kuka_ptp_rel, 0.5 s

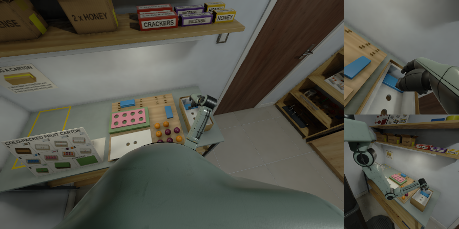R joints 38 17 102 22 -83 -30, 593 -285 154, 9 -1 -100, 99 -8 9, 33, tips 30 70 135, 30 121 148, 8 123 151, -13 49 80. Torso joints 684. Base. Head -12 57. Camera 98 -15 871, 53 -11 -84, -20 -98 0

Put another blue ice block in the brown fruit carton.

PTP_REL {A1 -7.10, A2 -2.61, A3 4.53, A4 -12.79, A5 2.03, A6 17.80}
GRIP(73.8)
SET_thumb({thumb_x -4.4, thumb_y -20.1, thumb_z 1.3})
SET_index({index_x -0.4, index_y -3.7, index_z -0.7})
SET_middle({middle_x -0.3, middle_y -2.7, middle_z -1.0})
